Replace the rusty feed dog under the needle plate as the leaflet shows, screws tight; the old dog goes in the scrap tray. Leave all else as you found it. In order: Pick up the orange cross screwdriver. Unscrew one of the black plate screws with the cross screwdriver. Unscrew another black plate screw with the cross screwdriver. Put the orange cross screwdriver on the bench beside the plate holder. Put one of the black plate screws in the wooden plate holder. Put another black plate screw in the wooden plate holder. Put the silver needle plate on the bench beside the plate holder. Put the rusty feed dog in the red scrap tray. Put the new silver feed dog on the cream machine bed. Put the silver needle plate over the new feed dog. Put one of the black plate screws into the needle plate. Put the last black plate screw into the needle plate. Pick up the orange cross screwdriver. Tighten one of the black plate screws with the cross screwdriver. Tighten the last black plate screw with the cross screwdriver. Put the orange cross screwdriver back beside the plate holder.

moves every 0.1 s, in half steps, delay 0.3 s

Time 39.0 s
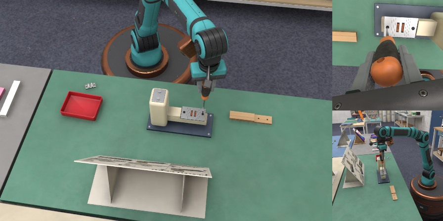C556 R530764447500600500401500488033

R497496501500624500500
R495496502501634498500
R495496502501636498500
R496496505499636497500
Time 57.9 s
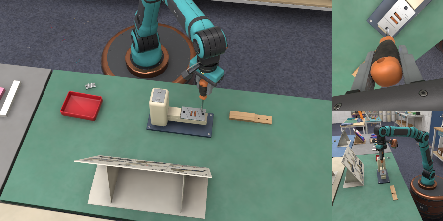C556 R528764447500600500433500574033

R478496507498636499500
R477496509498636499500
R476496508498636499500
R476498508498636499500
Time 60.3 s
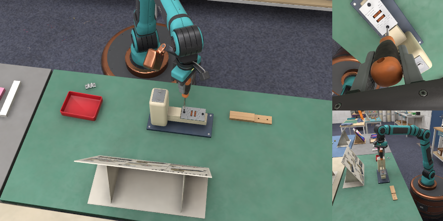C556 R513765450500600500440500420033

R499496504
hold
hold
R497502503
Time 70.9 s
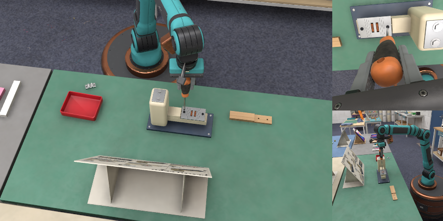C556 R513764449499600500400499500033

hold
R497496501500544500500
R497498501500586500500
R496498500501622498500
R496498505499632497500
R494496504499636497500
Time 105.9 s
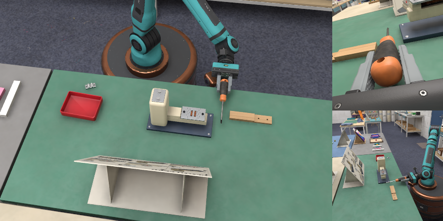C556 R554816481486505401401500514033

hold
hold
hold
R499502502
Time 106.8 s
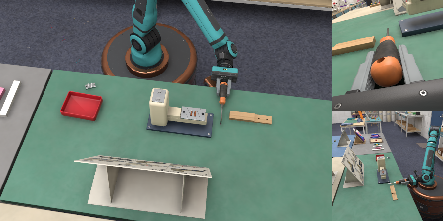C556 R554820481486503401401500514033

hold
hold
R499498504498500499517
hold
hold
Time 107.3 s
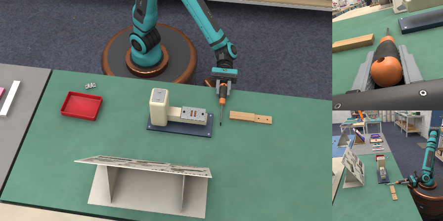C556 R554821481486503401401500514033

R499498502500500500500
hold
hold
R497478501503500499500
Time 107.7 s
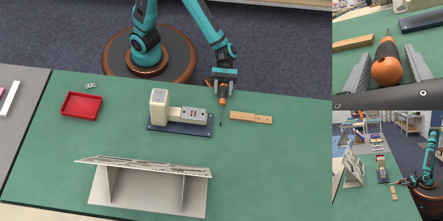C556 R554821481486502401401500514050

R497458501507500498500
R494438498515504495500
R491434495520510493497
R486444486526518488500
R483458478527522485500
R480468475528526483500
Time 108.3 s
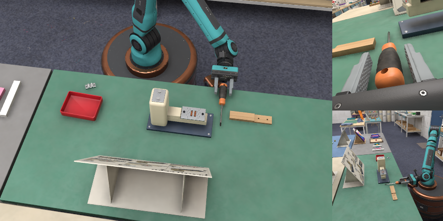C556 R554816481486506401401500514050

R480474475528528483500
R480476475530528484500
R481476478531528482497
R481474478531528482500
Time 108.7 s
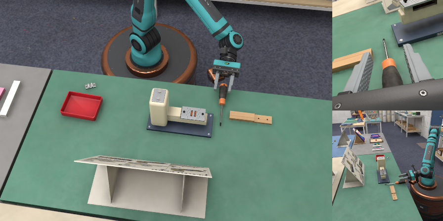C556 R551808477474524406404505528047

R482474480531530482500
R483474478530530484500
R484476479530530484500
R483476478530528484500
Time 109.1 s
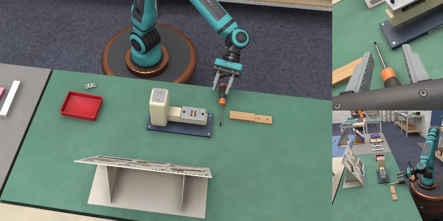C556 R548805474465540416410508542044

R482474480529528481497
R484474481529528481500
R484474481531530482500
R486474482530528484500
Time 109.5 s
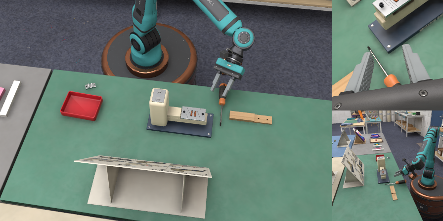C556 R546801469456560433420508559044

R484474481530528484497
R484476481524530481500
R482482480521532478500
R481492478516534476500
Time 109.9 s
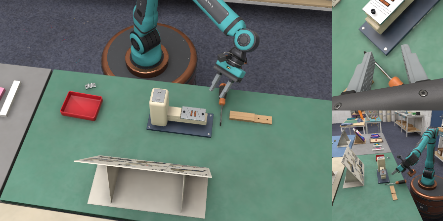C556 R543798466453573450430505571041

R479498477512534475495
R479502477508534473500
R479502477506534472500
R479504477506534472500
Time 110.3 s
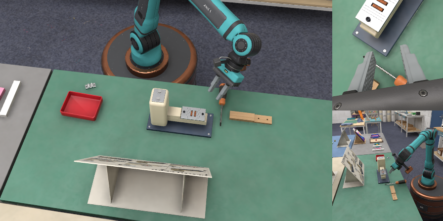C556 R541795463456584468444502583038

R481504476506534472496
R481504476506536472500
R481502476506536472500
R481502476506534472500
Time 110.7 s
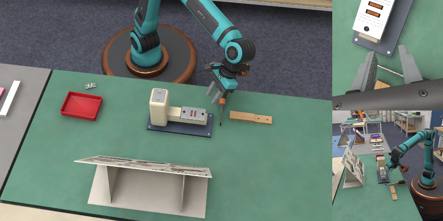C556 R538796459464591480462505592033

R482504474506534472496
R482504474506534472500
R482502474506534472500
R482502474506534472500
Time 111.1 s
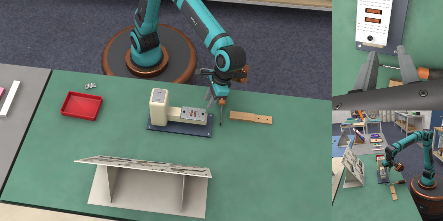C556 R535797454477597491484506599025

R484502475506534472500
R486510482506526479500
R490520488503518486497
hold
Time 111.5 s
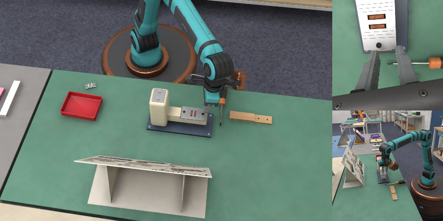C556 R532798449492600497505503600025

R496510500
hold
hold
R499496502
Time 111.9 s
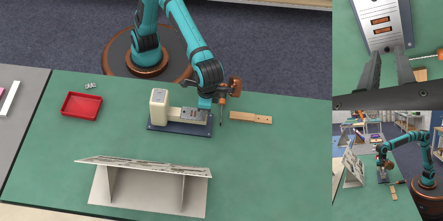C556 R531801447499600500515500599022

hold
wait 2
R497504501500500500497
R497510501
R497514501500500500497
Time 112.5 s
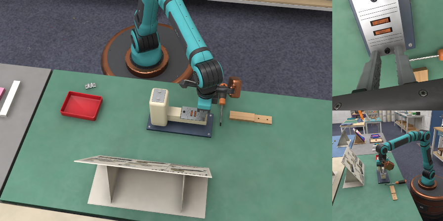C556 R531801447499600500515500599022

R499514502501500498497
hold
hold
hold
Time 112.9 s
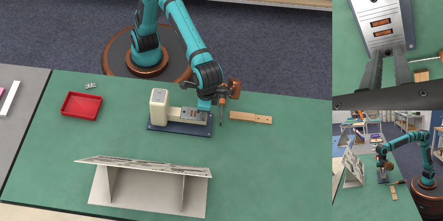C556 R530804447499600500515500599016

R499498504500500500497
hold
R497498501500500500497
hold
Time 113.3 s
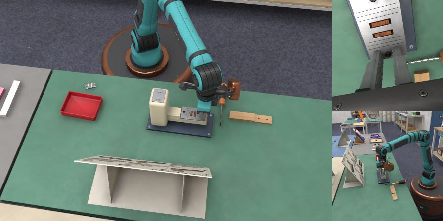C556 R531804447500600500515500599013

R497498501500500500497
hold
hold
hold
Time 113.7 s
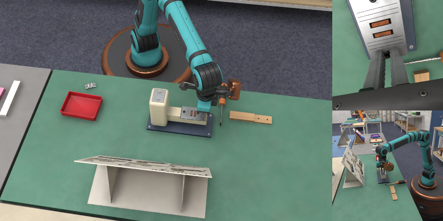C556 R530804447500600501515499599008

R499494502
R499492502
R499488502
R499484502
R499482502
R499482502
R497480501
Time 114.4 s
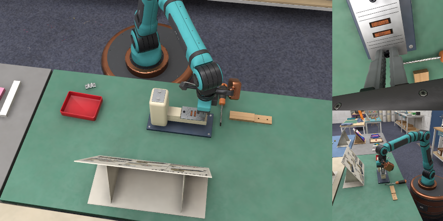C556 R531804447500600501515499599008

R497480503
R497484503
hold
hold
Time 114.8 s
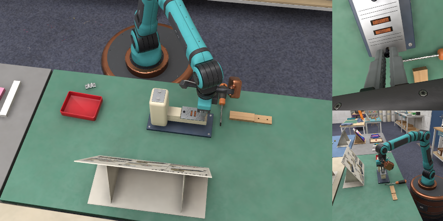C556 R531801447500600500515500599008

hold
R516496502
R537496504
R567502504
R587508508
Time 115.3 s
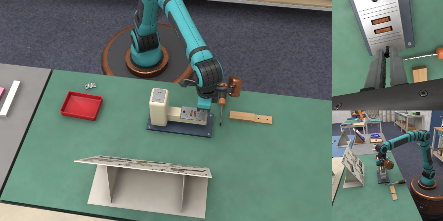C556 R530800447500600501515499599008

R601514511
R606520513
R606522513
R606522513
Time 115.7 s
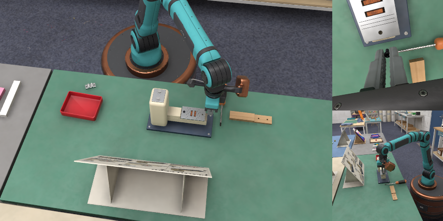C556 R539800447500600501515500599008

R606522513
R606524513
R606522513
R607524511
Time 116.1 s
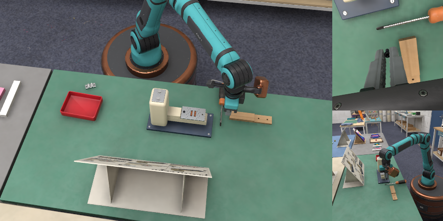C556 R559805449499600500515500599008

R607524511
R605524510
R605524512
R599526510
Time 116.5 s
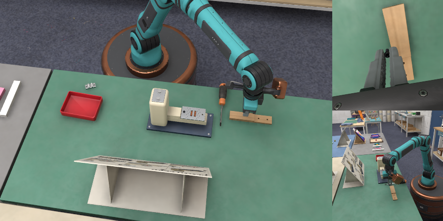C556 R577809450499600500515500599008

R572532508
R541538505
R512528502
R501514503
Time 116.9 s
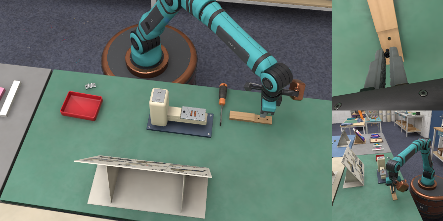C556 R594814452499600501515500599008

hold
hold
hold
R498502499
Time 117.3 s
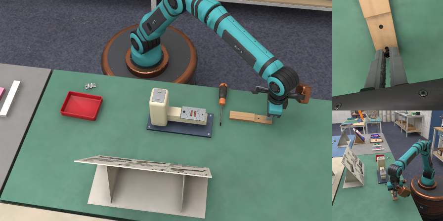C556 R597818452500600501515500599008

R499506497
hold
R500502500
hold
hold
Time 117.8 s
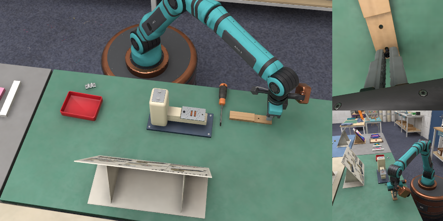C556 R597819452500600501515500599008

R499498504
R499500504
R499502504
R499504502
R499506502
R499506502
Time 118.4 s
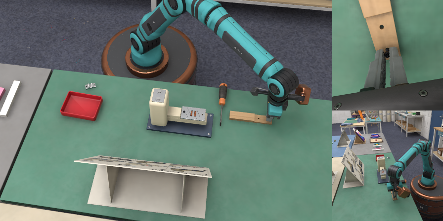C556 R598820452500600501515500599008

R499504502
hold
hold
R499500502500500500514
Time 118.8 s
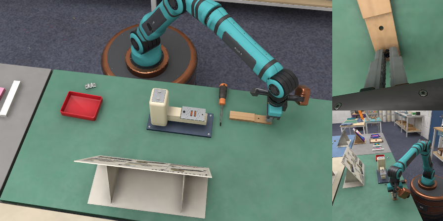C556 R598821452500600501515500599008

hold
hold
hold
R497488501498500499500
R497474501
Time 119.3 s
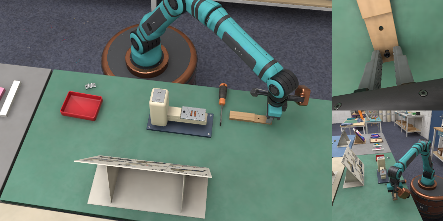C556 R598822452500600501515499599022

R497470501
R497474503
hold
hold
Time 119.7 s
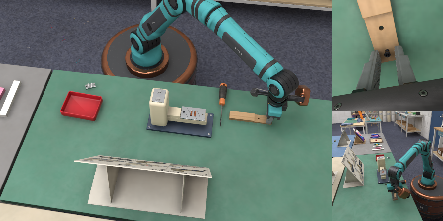C556 R598821452500600500515500599022

hold
R483490500
R464482499
R437468497
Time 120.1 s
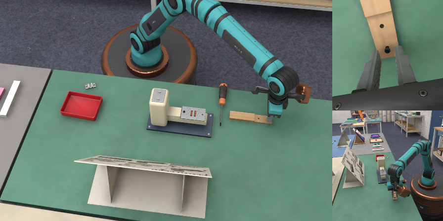C556 R597818452500600500515500599022

R417460498
R406452498
R399452500
R399452500
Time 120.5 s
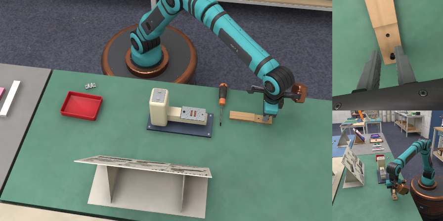C556 R591816451500600500515500599022

R397452501
R397452499
R396452497
R394452498
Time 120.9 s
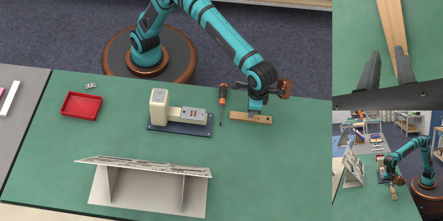C556 R575808451500600500515500599022

R392458497
R391468499
R390480501
R390490501
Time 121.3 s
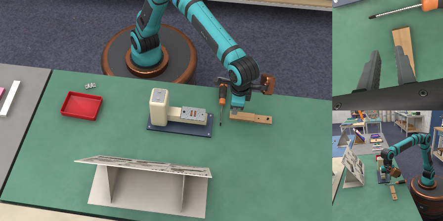C556 R558801450500600500515500599022

R390492501
R389494498
R389494498
R389496498
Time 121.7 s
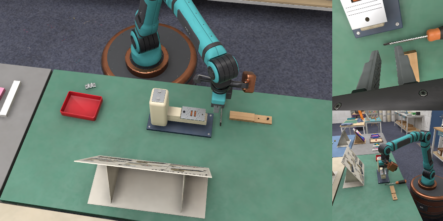C556 R538798450500600500515500599022

R390496501
R411510504
R438524506
R467522507
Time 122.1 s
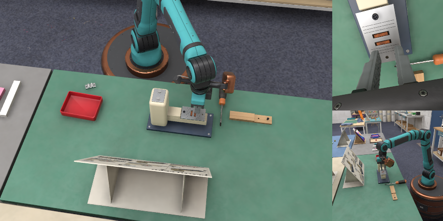C556 R521798449500600500515500599022

hold
R495502502
hold
hold
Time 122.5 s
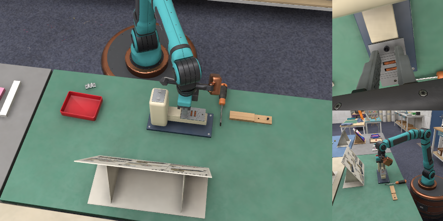C556 R513801450500600500515500599022

hold
R497502503500500500497
R497508501
R497514501
R497514501
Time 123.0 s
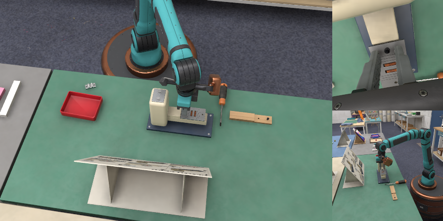C556 R513801450500600500515500599022

R499510502
R499502502500500500497
hold
R499498502500500500497
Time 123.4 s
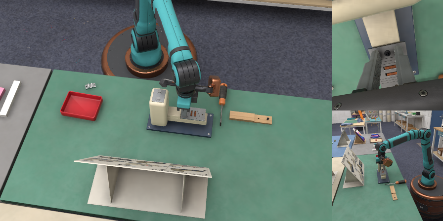C556 R513804450500600500515500599019

hold
R497498501500500500497
hold
R497498501500500500497
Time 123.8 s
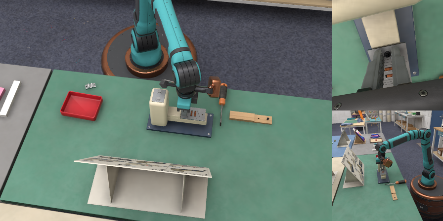C556 R513804450500600500515500599013

hold
hold
hold
R499494502
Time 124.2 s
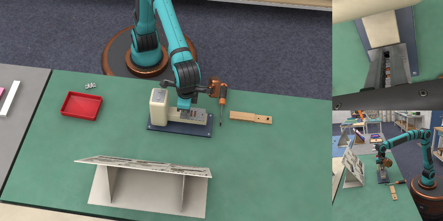C556 R513804450499600500515500599008

R499492502
R499488502
R499486504
R497484503
R497482503
R497480501
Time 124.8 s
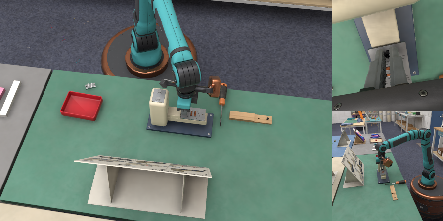C556 R513803450499600500515500599008

R499478502
hold
hold
hold
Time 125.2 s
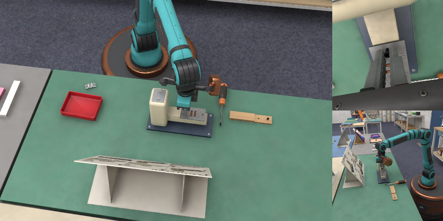C556 R513801450499600500515500599008

hold
R517496500
R537494499
R567494498
R589494496
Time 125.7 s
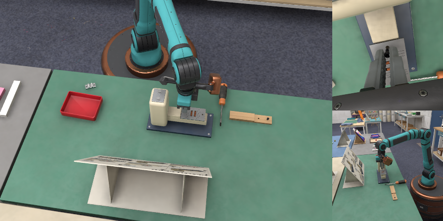C556 R513800450499600500515500599008

R605494495
R611496495
R610504499
R610512504
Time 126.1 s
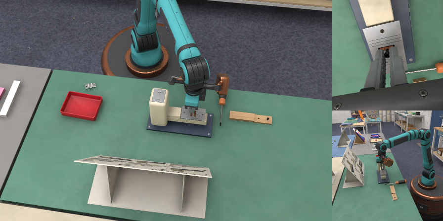C556 R522799449499600500515500599008

R609522507
R607526511
R606530513
R606530515
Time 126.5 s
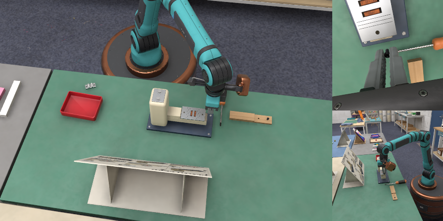C556 R540800448499600500515500599008

R606530515
R606530515
R606530515
R606530513
